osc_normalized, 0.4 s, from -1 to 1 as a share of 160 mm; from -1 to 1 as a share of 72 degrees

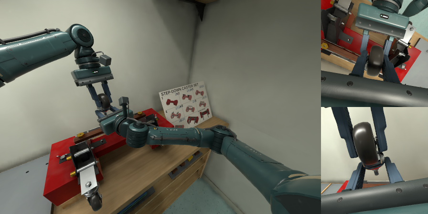R 533 99 283, 83 56 0, 56 -83 -1, 43. L 518 87 331, -20 -12 -97, -58 81 1, 32. Base. Head -15 31. Camera 116 -24 522, 83 -23 -52, -27 -96 0

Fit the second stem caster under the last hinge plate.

[0.000, 0.000, 0.000, 0.000, 0.000, 0.000, 0.40, 0.003, 0.001, -0.006, -0.005, -0.002, -0.001, -0.01, 0.000, 0.000, 0.000, 0.000, 0.000]
